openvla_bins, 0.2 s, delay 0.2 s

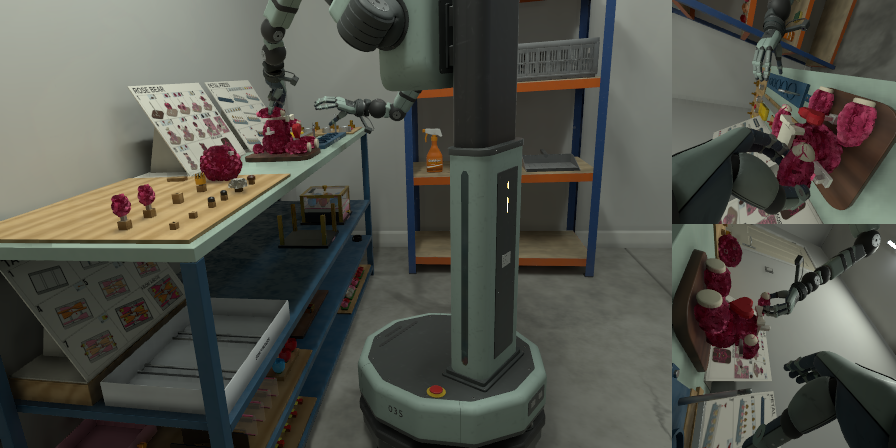R -43 -397 1807, -87 36 34, -48 -44 -76, 81, tips 13 -11 103, 18 89 104, 3 89 105, -11 90 102. L -199 -360 1575, -32 88 34, -25 27 -93, 32, tips 13 -16 104, 20 -60 105, 5 -61 105, -9 -36 47. Base. Camera 1026, -7 -96 -28

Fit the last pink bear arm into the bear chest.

128 128 128 128 128 128 255 128 128 128 128 128 128 128 128 128 128 128 128 128 134 130 128 128 128 54 128 128 128 128 128 128 128 128 128 128 128 128 128 128 128
